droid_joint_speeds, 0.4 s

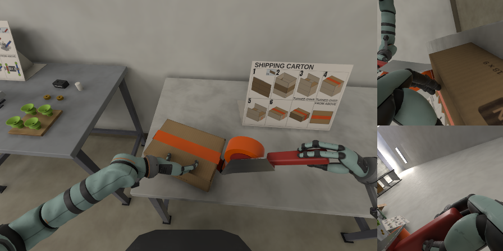R joints -16 40 26 122 159 -76 -52, 311 -283 271, 38 78 -49, 20 45 87, 16, tips 15 24 104, 20 52 105, 3 52 105. L joints 20 39 -42 124 61 -44 -65, 386 21 114, 75 -35 -56, 39 92 -5, 81, tips 13 11 103, 18 -85 105, 3 -90 105. Torso joints 276. Base. Head 0 45. Camera 118 -2 619, 64 0 -77, 0 -100 0

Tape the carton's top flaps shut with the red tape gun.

[0.18, -0.49, -0.08, -0.17, 0.14, -0.22, -0.09, 0.95, 0.000, 0.000, 0.000, 0.001, 0.002, 0.001, 0.000, 0.000, 0.000, 0.00, 0.00, 0.00, -0.01, 0.00, 0.01, -0.01, 0.11, 0.000, 0.000, 0.000, 0.000, 0.000, 0.000, 0.000, 0.000, 0.000, 0.003, 0.000, 0.000, 0.000, 0.00, 0.00]
